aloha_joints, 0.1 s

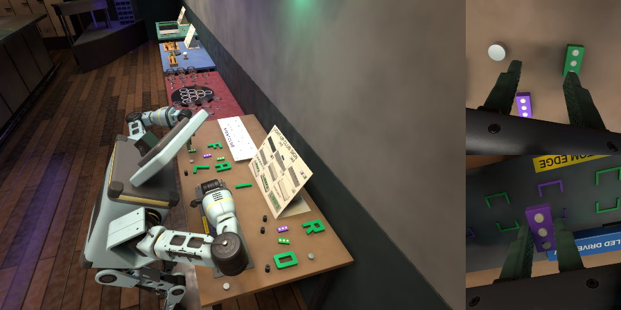R joints 139 39 -99 136 99 -83 94, 354 -136 80, 6 -1 -100, -1 100 -1, 23. L joints 122 102 -80 129 97 -99 13, 312 470 85, -1 0 -100, 25 97 -1, 46. Torso joints 359. Base. Camera 248 -839 1018, 20 76 -62, 96 -27 -2
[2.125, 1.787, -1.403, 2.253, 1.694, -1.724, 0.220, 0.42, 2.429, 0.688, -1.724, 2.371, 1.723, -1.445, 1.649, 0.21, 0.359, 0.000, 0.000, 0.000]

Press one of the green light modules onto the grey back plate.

[2.093, 1.856, -1.413, 2.189, 1.657, -1.697, 0.205, 0.42, 2.400, 0.637, -1.736, 2.411, 1.669, -1.416, 1.738, 0.00, 0.359, 0.000, 0.000, 0.000]
